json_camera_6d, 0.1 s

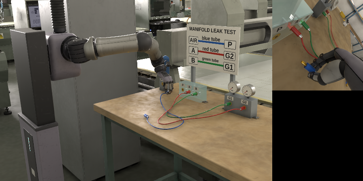R 169 9 1752, 1 94 35, 53 30 -79, 7, tips 12 26 104, 20 46 105, 6 45 105, -8 36 47. Base. Camera 569, -4 -96 -29
{"arm": {"position": [0.169, 0.009, 1.752], "rotation": [0.847, -0.194, 0.495, 0.532, 0.295, -0.794], "gripper": 0.007, "thumb": [0.012, 0.026, 0.104], "index": [0.020, 0.046, 0.105], "middle": [0.006, 0.045, 0.105], "ring": [-0.008, 0.036, 0.047]}, "base": [0.000, 0.000, 0.000]}

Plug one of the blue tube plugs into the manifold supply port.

{"arm": {"position": [0.181, 0.007, 1.759], "rotation": [0.846, -0.199, 0.495, 0.533, 0.297, -0.792], "gripper": 0.000, "thumb": [0.015, 0.044, 0.098], "index": [0.018, 0.036, 0.101], "middle": [0.005, 0.037, 0.101], "ring": [-0.008, 0.035, 0.048]}, "base": [0.000, 0.000, 0.000]}
